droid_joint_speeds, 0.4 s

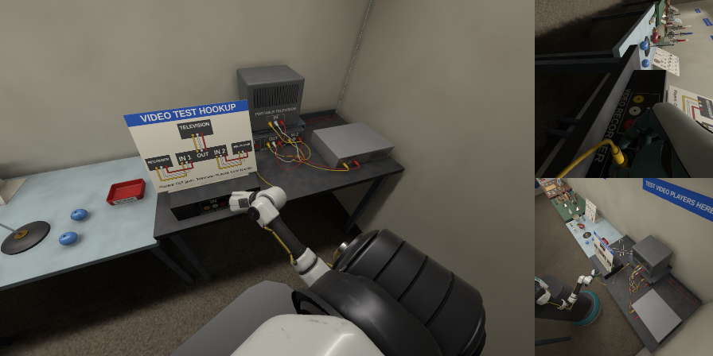R joints -3 13 117 31 -59 -79, 481 -239 50, 65 -26 -71, 38 93 0, 11, tips 14 29 124, 15 65 126, 6 44 71, -10 40 65, -22 39 58. Torso joints 367. Base. Head -38 45. Camera 66 -54 669, 53 -43 -73, -62 -79 1

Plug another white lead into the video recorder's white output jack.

[-0.01, 0.08, 0.17, 0.03, -0.14, 0.13, 0.89, 0.000, 0.000, 0.000, 0.000, 0.000, 0.000, 0.000, -0.001, 0.005, 0.000, 0.000, 0.000, 0.001, 0.000, 0.004, 0.000, 0.000, 0.000, 0.000, 0.00, 0.00]
